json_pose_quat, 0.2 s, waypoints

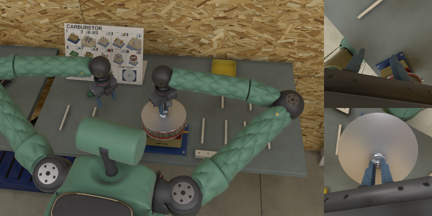R 501 -81 209, 0 0 -100, -66 75 0, 14. L 499 177 216, 0 0 -100, 76 -65 0, 60. Base. Camera -575 -334 1512, 63 15 -76, 21 -98 -2
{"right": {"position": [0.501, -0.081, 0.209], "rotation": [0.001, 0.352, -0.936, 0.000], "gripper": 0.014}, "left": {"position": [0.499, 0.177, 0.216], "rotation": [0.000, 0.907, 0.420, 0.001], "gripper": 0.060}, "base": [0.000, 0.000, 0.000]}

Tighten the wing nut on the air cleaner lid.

{"right": {"position": [0.501, -0.081, 0.208], "rotation": [0.001, 0.108, -0.994, 0.000], "gripper": 0.000}, "left": {"position": [0.500, 0.177, 0.216]}, "base": [0.000, 0.000, -0.001]}
